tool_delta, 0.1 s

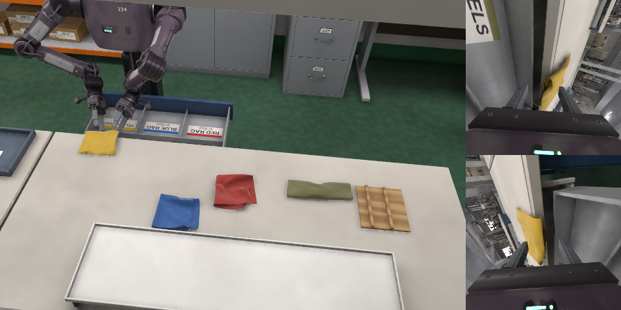R -552 1322 1433, 20 48 -85, 5 86 50, 63. L -471 1321 1427, -36 48 -80, -5 -87 -50, 63. Base. Camera 2130, 2 72 69, 100 -3 0

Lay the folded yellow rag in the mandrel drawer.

R500500500500500500498 L500500500500500500497 B500500500
